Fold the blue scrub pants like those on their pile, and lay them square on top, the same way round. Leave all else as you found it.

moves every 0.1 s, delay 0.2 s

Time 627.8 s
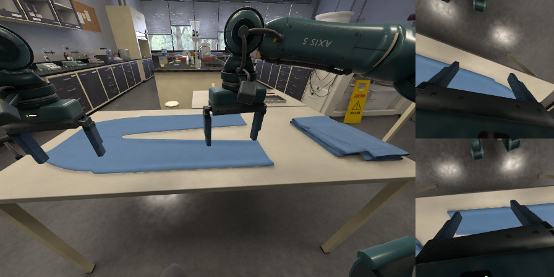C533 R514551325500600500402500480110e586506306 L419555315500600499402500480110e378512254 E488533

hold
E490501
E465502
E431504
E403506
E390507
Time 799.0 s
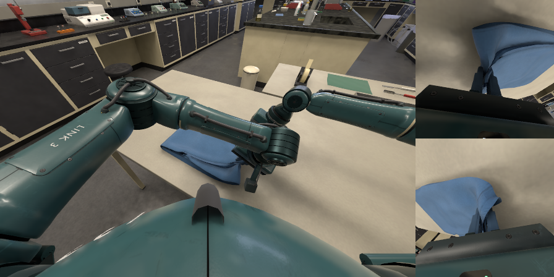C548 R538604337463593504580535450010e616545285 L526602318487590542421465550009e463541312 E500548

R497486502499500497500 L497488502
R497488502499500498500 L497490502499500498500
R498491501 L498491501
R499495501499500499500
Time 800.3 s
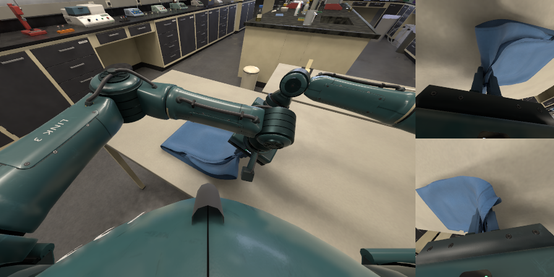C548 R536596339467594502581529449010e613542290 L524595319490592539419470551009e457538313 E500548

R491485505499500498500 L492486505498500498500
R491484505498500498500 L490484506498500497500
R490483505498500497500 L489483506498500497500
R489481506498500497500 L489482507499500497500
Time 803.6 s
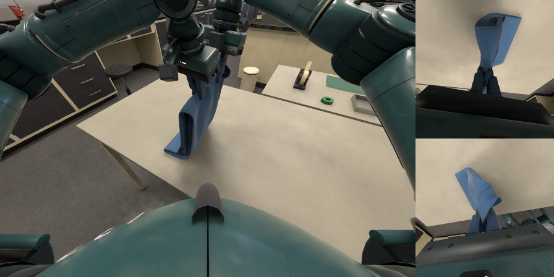C548 R505553358487599490585506447010e563516311 L493553339511595528415494553009e417523309 E500548

R500482500e500480500 L500483500e499481500
R500490499e501489500 L500491500e499490500
hold
R500499500 L500499500
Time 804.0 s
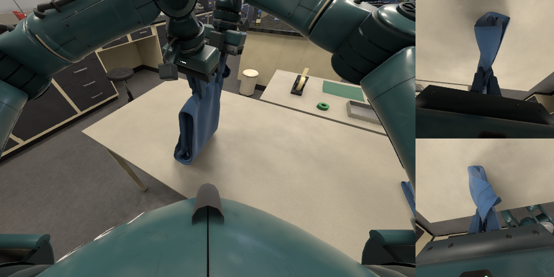C548 R505553358487599490585506447010e563516311 L493553339511595528416494553009e417523310 E500548

R500497500 L500497500
R500496500e499496500 L500496499e500496500
R500495500e500495500 L500496499e500495500
R500495500e500495500 L500496500e500496500
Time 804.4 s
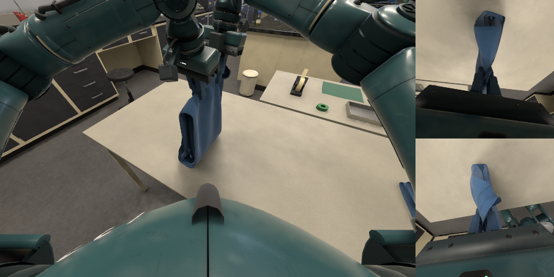C548 R505553358487599490585506447010e563516311 L493553339511595528415494553009e417523309 E500548

R500496499e500496500 L500496500e500496500
R500495499e500496500 L500495500e500495500
R500494500e499495500 L500494500e500495500
R500494500e499495500 L500494500e500495500
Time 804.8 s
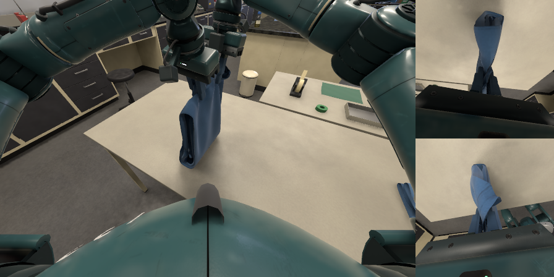C548 R505553358487599490585506447010e563517311 L493554339511595528415494553009e417524309 E500548

R500495500e499495500 L500495500e500496500
R500495499e500496500 L500496499e500496500
R500495499e500496500 L500496499e500497500
R500496500 L500497500e500497500
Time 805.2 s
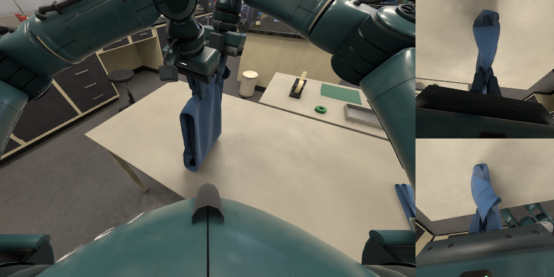C548 R505553358487599490585506447010e563517311 L493554339511595528415494553009e417524309 E500548

R500497500 L500497500
hold
hold
hold
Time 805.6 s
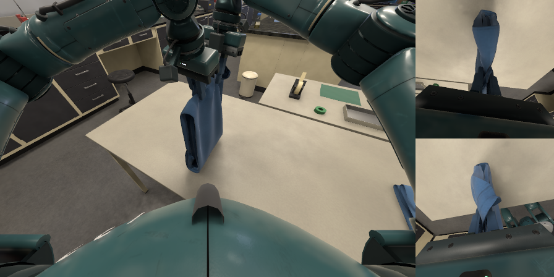C548 R505553358487599490585506447010e563517311 L493554339511595528415494553009e417524310 E500548

hold
hold
hold
hold
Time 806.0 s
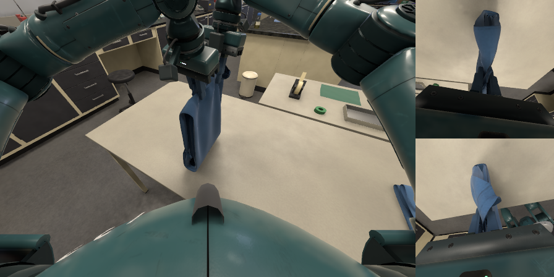C548 R505553358487599490585506447010e563517311 L493553339511595528415494553009e417524309 E500548

hold
hold
hold
hold
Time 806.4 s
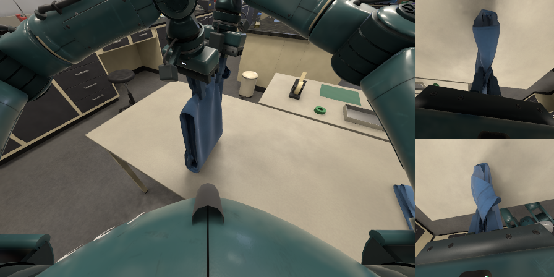C548 R505553358487599490585506447010e563517311 L493553339511595528415494553009e417524310 E500548

hold
hold
hold
R502495498 L501495499
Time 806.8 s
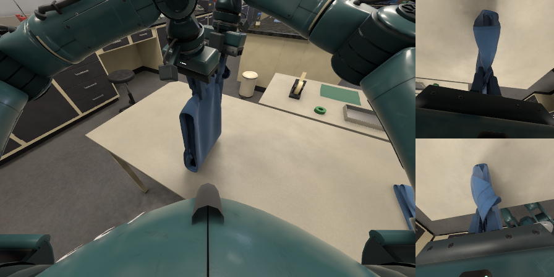C548 R505553358487599490585506447010e563517311 L493553339511595528415494553009e417524310 E500548

R503490496500501501500 L502491497500501500500
R504487495501502501500 L503488496500502501500
R505486495501502501500 L503486495501502502500
R505485494500502501500 L504485495501502501500
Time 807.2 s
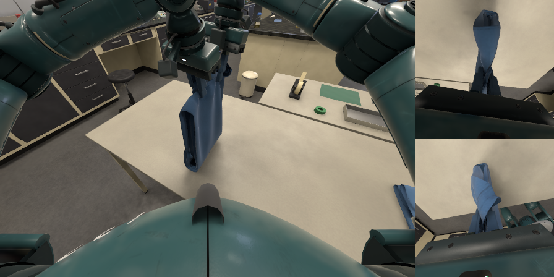C548 R506551357486599490584507446010e564516311 L493551338511595528416494554009e417523309 E500548

R505483493500502502500 L504484495501502501500
R505482494501502502500 L504483495501502502500e504481496
R506482494501502501500 L504482494501503502500e504476494
R506483493501502501500 L504482494e504481495
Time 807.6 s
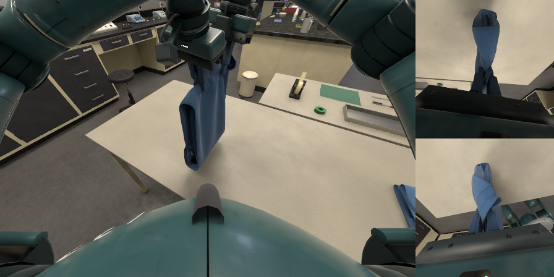C548 R508545355484598492583509444010e568513309 L495545337510595529418492556009e420519309 E500548

R505483493501503502500 L503483495501502501500e506485496
R505484494 L504485496501502502500e505484495
R505485495500502501500 L504486495501502502500e504482493
R504487495500502501500 L503487496501502501500e503486494
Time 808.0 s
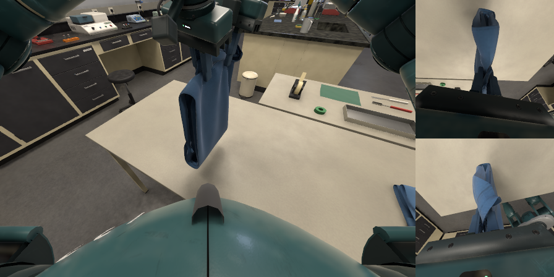C548 R510537352481598495580512441010e572510308 L497537334508595530420488559009e422510307 E500548

R503490496501501501500 L502490497500502501500
R502494498500501501500 L501494498
hold
hold
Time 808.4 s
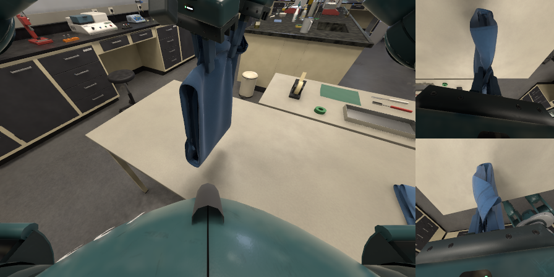C548 R512532351480598496579514440010e574508306 L498532333507595531422486561009e424504305 E500548

hold
hold
hold
B495497496
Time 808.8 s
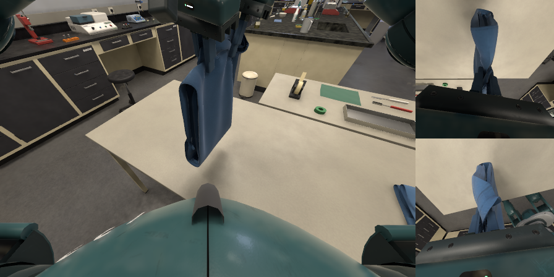C548 R512532350480598496578513439010e574508306 L498532333507595531422487561009e424504305 E500548

B484491487
B470484475
B459478466
B453476462
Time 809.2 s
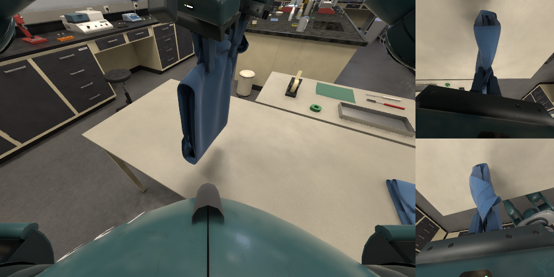C548 R512532350480598495578513439010e575508305 L498532332508595530422487561009e425504304 E500548

B454476463
B461479468
R498500501500500500500 B472485477
B486493489
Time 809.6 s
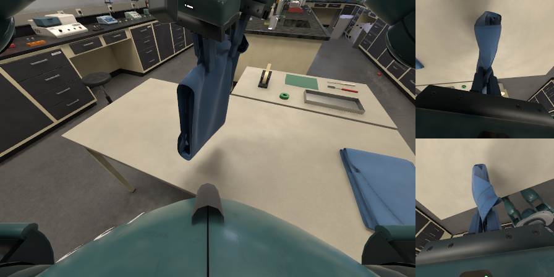C548 R512532351480598496578514439010e574508306 L498532333507595531422486561009e424504305 E500548

B497498497
B501498500
R500500501 B501495499
B499492498
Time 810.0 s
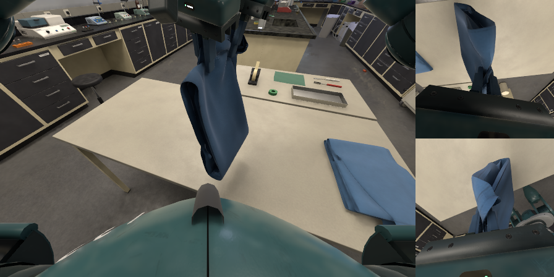C548 R512532351480598496579514440010e574508306 L498532333507595531422487561009e424504305 E500548

B497489496
B496487495
B496484495
B496482495
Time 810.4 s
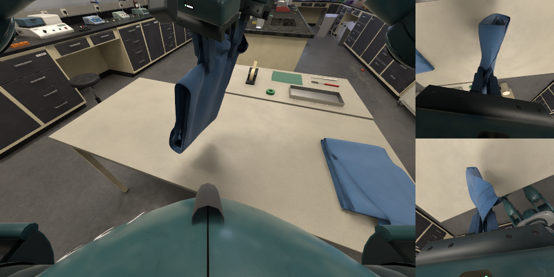C548 R512532351480598496578514440010e574508306 L498532333508595531422487561009e424504305 E500548

B496479494
B495477493
B495476492
B495474491
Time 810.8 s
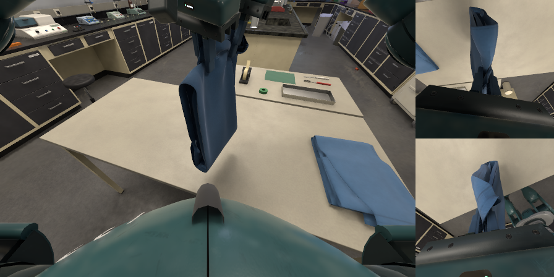C548 R512532351480598496579514440010e573508306 L498532333508595531422487561009e423504305 E500548

B494472491
B493470490
B493468490
B493466489
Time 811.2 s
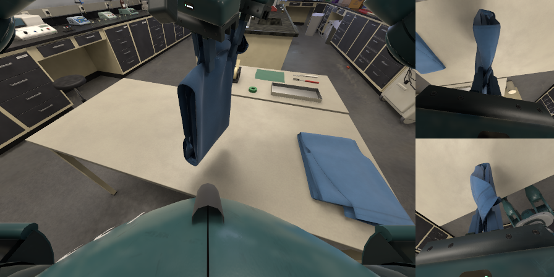C548 R512532351480598496579514440010e572508307 L498532333508595531422487561009e422504305 E500548

B493465489
B492464489
B492463488
B492463488
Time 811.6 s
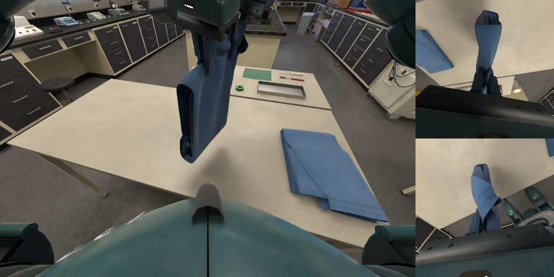C548 R512532351480598496579514440010e572508307 L498532333507595531422487561009e422504305 E500548

B492462488
B492461488
B492461487
B491460487
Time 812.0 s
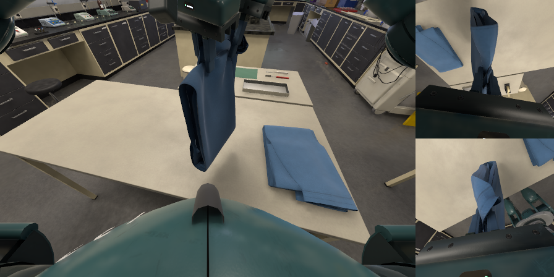C548 R512532351480598496579514440010e572508307 L498532333508595531422487561009e421504305 E500548

B491460487
B491460487
B492461487
B492461488
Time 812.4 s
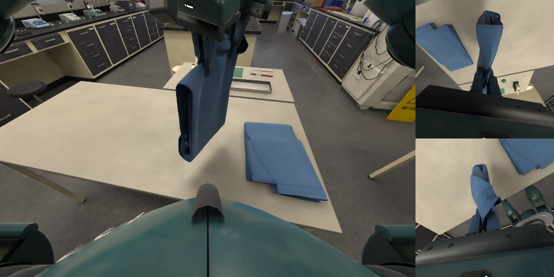C548 R512532351480598496579514440010e572508307 L498532333507595531422487561009e421504305 E500548

B492462488
B492463488
B492464488
B492464489
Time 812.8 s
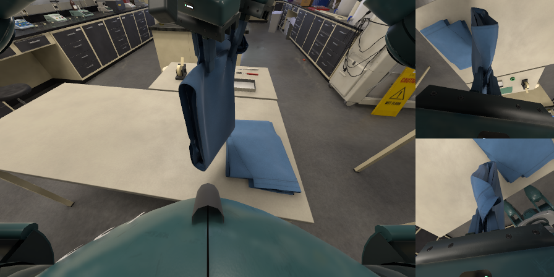C548 R512532351480598496579514440010e572508307 L498532333507595531422487561009e421504305 E500548

B493465489
B493467489
B493469490
B494471491
